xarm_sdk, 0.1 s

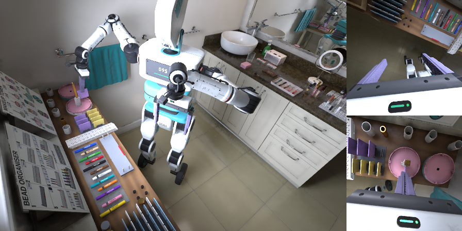R 200 -552 134, 18 -10 -98, -49 -87 0, 2. L 407 168 353, 0 0 -100, 0 -100 0, 128. Base. Camera 965 352 961, -70 -22 -68, -40 91 10
right.set_servo_cartesian([199.8, -551.6, 134.1, 179.9, -11.9, -29.1])
right.set_gripper_position(11)
left.set_servo_cartesian([407.3, 168.3, 353.3, 180.0, 0.0, 0.1])
left.set_gripper_position(850)
base.move(0.0, 0.0, 0.0)

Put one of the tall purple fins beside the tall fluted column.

right.set_servo_cartesian([200.7, -552.0, 128.6, 179.9, -12.0, -29.1])
right.set_gripper_position(0)
